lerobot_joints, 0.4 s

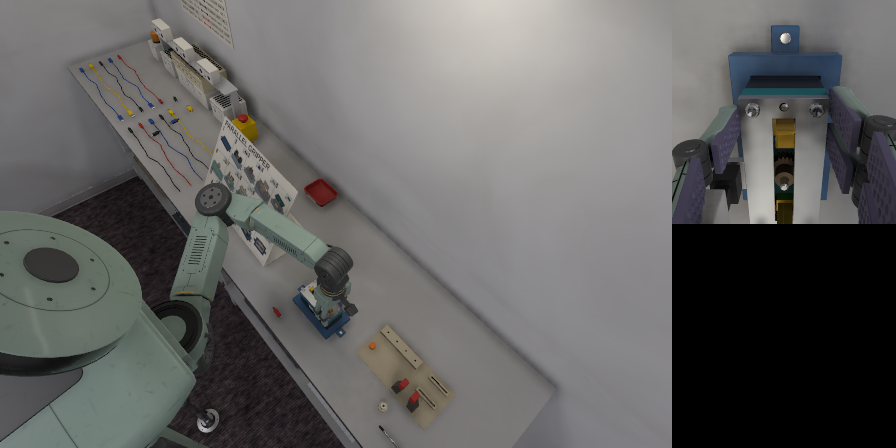R joints -44 99 78 128 75 93 12, 570 -133 80, 0 0 -100, -99 11 0, 57. Torso joints 612. Base. Camera 232 -424 1094, 45 39 -81, 68 -73 3
{"j1.pos": -44.1, "j2.pos": 99.5, "j3.pos": 78.4, "j4.pos": 127.7, "j5.pos": 75.4, "j6.pos": 93.2, "j7.pos": 11.5, "grip.pos": 48, "t1.pos": 612.4, "forward.pos": 0.0, "left.pos": 0.0, "turn_left.pos": 0.0}

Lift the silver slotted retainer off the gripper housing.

{"j1.pos": -44.1, "j2.pos": 99.7, "j3.pos": 78.0, "j4.pos": 127.6, "j5.pos": 75.0, "j6.pos": 93.5, "j7.pos": 11.6, "grip.pos": 40, "t1.pos": 612.4, "forward.pos": 0.0, "left.pos": 0.1, "turn_left.pos": 0.0}
